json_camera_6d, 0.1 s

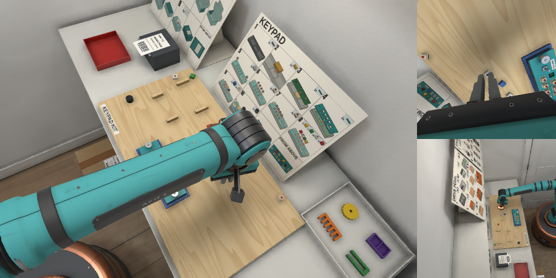R 49 105 667, -7 48 88, -97 17 -18, 9. Camera 721, 7 -48 -87
{"arm": {"position": [0.049, 0.105, 0.667], "rotation": [0.236, 0.862, -0.448, -0.969, 0.174, -0.175], "gripper": 0.009}}

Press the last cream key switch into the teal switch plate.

{"arm": {"position": [0.119, 0.119, 0.667], "rotation": [0.689, 0.659, -0.303, -0.722, 0.584, -0.372], "gripper": 0.010}}
